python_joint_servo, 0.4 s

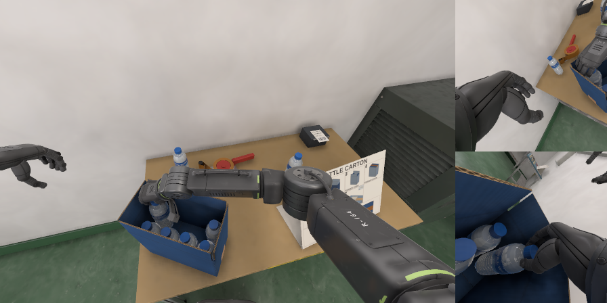R joints 63 -3 -93 82 50 -41 0, 413 245 245, 22 12 -97, 1 99 13, 23, tips 13 20 105, 18 55 105, 4 57 105, -10 51 102, -23 52 92. L joints 71 111 -70 124 94 -51 5, 380 432 433, 0 0 -100, -98 20 0, 36, tips 12 -15 104, 18 -64 106, 4 -64 105, -10 -64 103, -23 -66 92. Torso joints 863. Base. Head 1 47. Camera 133 5 793, 68 1 -73, 2 -100 0
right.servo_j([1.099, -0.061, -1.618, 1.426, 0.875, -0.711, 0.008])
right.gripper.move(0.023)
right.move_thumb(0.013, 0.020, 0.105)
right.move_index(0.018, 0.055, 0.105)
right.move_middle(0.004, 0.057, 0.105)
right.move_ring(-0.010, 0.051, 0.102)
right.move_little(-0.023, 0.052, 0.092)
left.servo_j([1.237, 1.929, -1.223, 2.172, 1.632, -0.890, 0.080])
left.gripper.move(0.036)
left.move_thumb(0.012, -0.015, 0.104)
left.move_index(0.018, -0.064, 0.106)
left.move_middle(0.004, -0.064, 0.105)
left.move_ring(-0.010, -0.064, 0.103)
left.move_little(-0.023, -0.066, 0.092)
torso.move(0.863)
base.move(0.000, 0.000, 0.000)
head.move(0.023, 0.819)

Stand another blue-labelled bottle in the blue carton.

right.servo_j([1.000, -0.085, -1.637, 1.315, 0.828, -0.634, -0.055])
right.gripper.move(0.007)
right.move_thumb(0.014, 0.038, 0.099)
right.move_index(0.017, 0.045, 0.102)
right.move_middle(0.005, 0.049, 0.102)
left.servo_j([1.236, 1.929, -1.226, 2.168, 1.635, -0.888, 0.075])
left.move_middle(0.004, -0.064, 0.106)
head.move(0.020, 0.819)
